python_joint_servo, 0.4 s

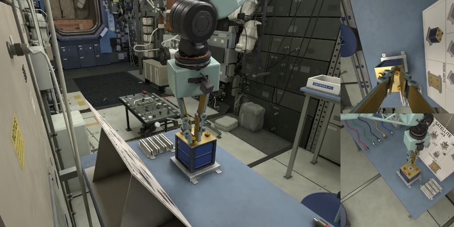R joints 12 51 76 -10 60 -81, 899 -243 976, -14 -13 -98, 96 -28 -10, 16. Torso joints 152. Camera 1262 250 1327, -45 -79 -42, -87 50 -1
arm.servo_j([0.215, 0.890, 1.324, -0.181, 1.043, -1.408])
arm.gripper.move(0.016)
torso.move(0.152)

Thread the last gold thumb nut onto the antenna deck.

arm.servo_j([0.216, 0.888, 1.328, -0.177, 1.033, -0.758])
arm.gripper.move(0.012)
